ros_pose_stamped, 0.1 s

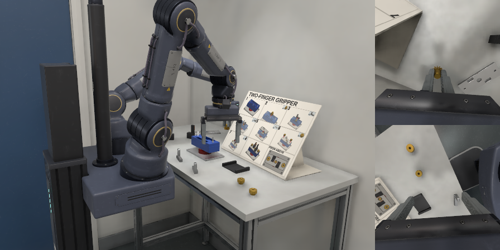R 329 -201 1001, 0 1 -100, -93 38 0, 110. L 653 191 935, 0 0 -100, -39 92 0, 15. Base. Camera -314 -1079 1326, 49 84 -24, 87 -50 0
right_pose: {position: {x: 0.3291, y: -0.2013, z: 1.0009}, orientation: {x: -0.558, y: 0.830, z: 0.002, w: 0.001}}
right_gripper: {position: 0.1100}
left_pose: {position: {x: 0.6529, y: 0.1914, z: 0.9345}, orientation: {x: -0.200, y: 0.980, z: -0.001, w: 0.002}}
left_gripper: {position: 0.0148}
base: {forward: 0.0000, left: 0.0000, turn_left: 0.000}

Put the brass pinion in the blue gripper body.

right_pose: {position: {x: 0.3294, y: -0.2013, z: 1.0009}, orientation: {x: -0.557, y: 0.830, z: 0.003, w: 0.001}}
left_pose: {position: {x: 0.6529, y: 0.1918, z: 0.9382}, orientation: {x: -0.201, y: 0.980, z: -0.001, w: 0.001}}
left_gripper: {position: 0.0000}
base: {forward: 0.0001, left: 0.0000, turn_left: 0.000}
